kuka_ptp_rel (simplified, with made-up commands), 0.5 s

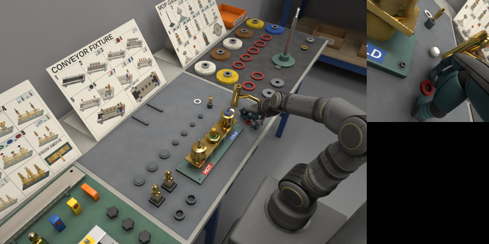R joints 12 -19 -33 140 10 22 -32, 321 -206 -2, 0 0 -100, 92 -39 0, 22, tips 14 15 91, 14 63 91, 5 37 62. Torso joints 353. Base. Camera 85 541 779, 41 -56 -72, -81 -59 -1

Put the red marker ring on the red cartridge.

GRIP(13.5)
SET_thumb({thumb_x 0.1, thumb_y 5.1, thumb_z -0.1})
SET_index({index_x 1.2, index_y -7.6, index_z -0.2})
